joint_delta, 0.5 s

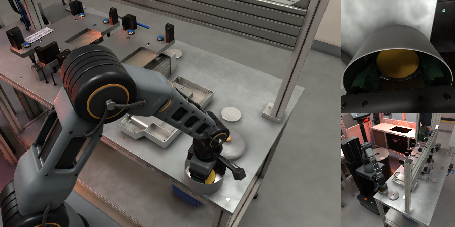R joints 27 29 113 -1 39 -122, 431 -187 21, -1 0 -100, -99 -11 1, 69. Torso joints 455. Camera 0 -375 750, 57 40 -72, 57 -82 0

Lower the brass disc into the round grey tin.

R500472499500529500515
